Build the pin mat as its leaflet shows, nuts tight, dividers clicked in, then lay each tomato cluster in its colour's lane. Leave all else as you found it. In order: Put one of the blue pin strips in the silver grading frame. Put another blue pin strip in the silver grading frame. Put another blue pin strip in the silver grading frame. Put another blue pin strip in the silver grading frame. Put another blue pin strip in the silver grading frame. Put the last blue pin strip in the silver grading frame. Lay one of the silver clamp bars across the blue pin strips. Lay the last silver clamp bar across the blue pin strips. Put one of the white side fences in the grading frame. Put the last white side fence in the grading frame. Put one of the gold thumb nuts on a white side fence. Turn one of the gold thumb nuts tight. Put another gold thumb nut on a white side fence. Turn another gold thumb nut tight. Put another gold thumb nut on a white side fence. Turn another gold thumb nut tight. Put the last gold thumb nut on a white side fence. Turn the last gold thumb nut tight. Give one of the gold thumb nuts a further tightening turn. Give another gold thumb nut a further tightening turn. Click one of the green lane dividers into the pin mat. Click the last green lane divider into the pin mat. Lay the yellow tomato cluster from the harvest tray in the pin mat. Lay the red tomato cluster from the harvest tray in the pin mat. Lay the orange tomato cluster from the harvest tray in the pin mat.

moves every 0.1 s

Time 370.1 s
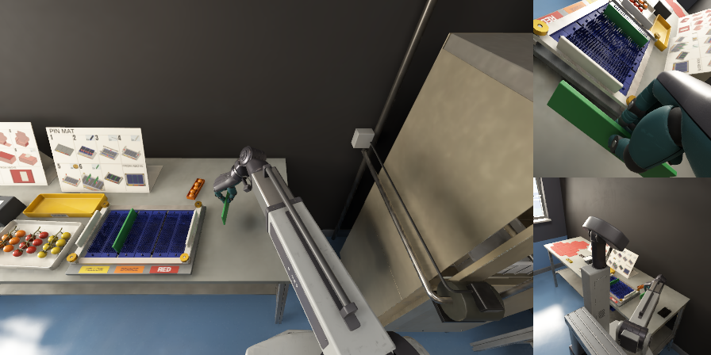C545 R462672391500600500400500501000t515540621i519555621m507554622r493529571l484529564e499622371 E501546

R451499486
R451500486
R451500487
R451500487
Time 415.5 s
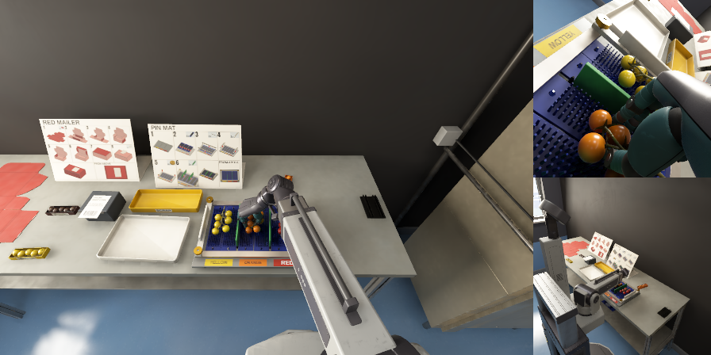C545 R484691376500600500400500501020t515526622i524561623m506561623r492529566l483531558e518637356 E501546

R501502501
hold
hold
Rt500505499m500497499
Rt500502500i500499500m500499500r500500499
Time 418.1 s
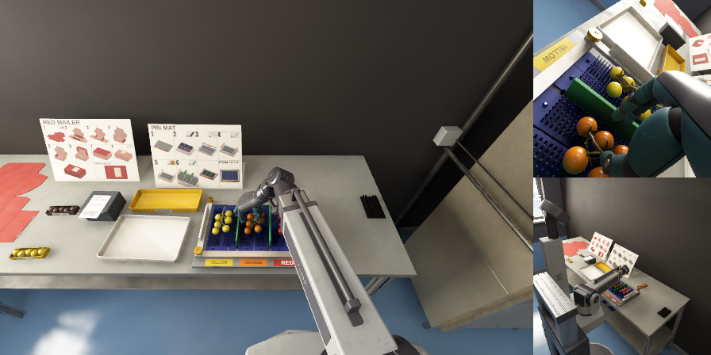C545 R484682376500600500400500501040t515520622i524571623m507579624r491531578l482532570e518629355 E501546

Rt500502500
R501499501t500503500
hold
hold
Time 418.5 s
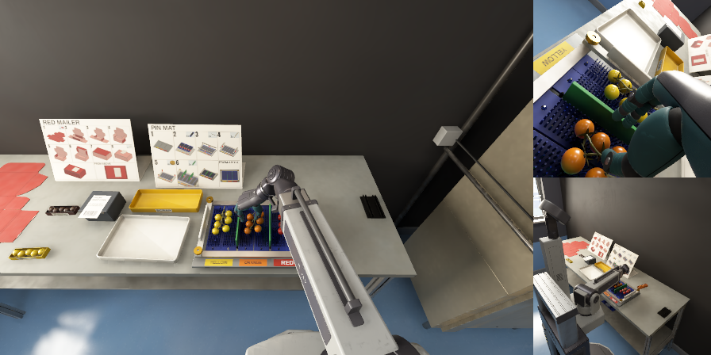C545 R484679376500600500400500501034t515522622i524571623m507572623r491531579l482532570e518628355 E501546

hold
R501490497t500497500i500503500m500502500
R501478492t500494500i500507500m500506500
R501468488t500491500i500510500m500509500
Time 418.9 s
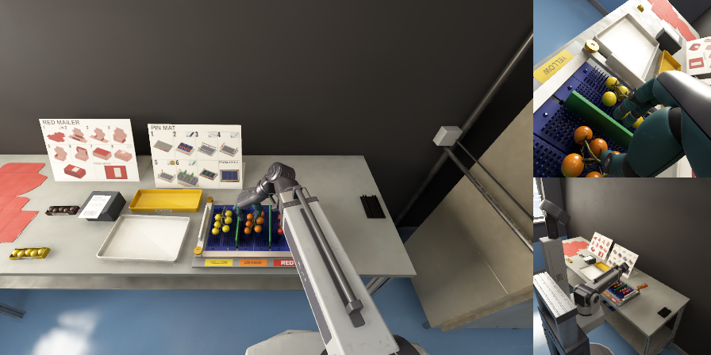C545 R484673374500600500400500501041t515519623i524576623m507576623r491531579l482532570e518624353 E501546

R501463486t500489500i500511500m500511500
R501469488t500490500i500509500m500509500
R501478492
R501488496
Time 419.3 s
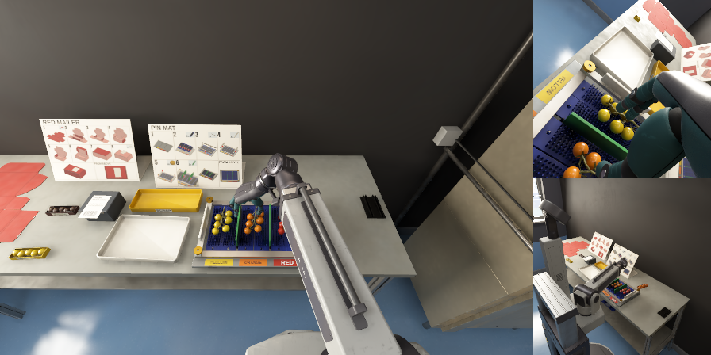C545 R484661369500600501400500501062t515509623i524587623m507586623r491531579l482532570e518613348 E501546

hold
hold
hold
hold
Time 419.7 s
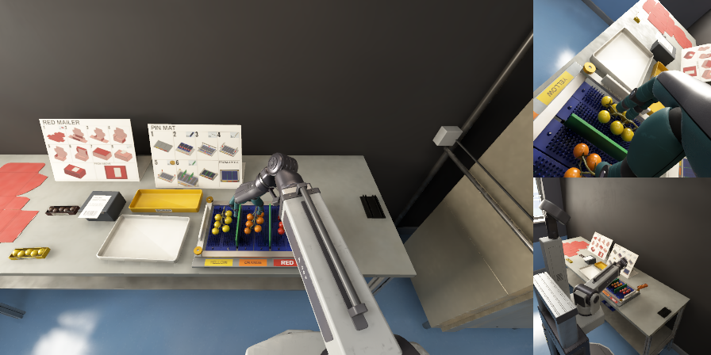C545 R484660368500600500400500501063t515508623i524587623m507586623r491531579l482532570e518613348 E501546

hold
hold
hold
hold
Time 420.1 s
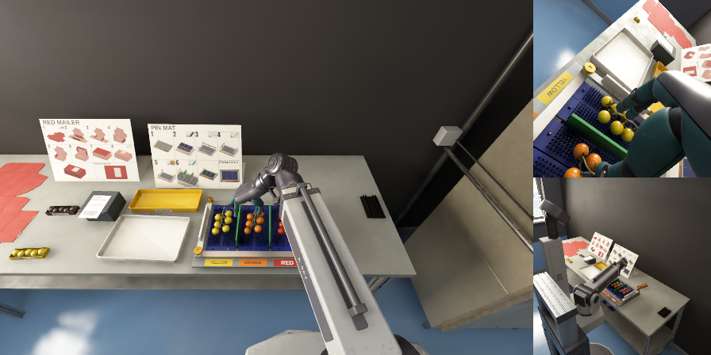C545 R484660368500600500400500501063t515508623i524587623m507586623r491531579l482532570e518613348 E501546

done
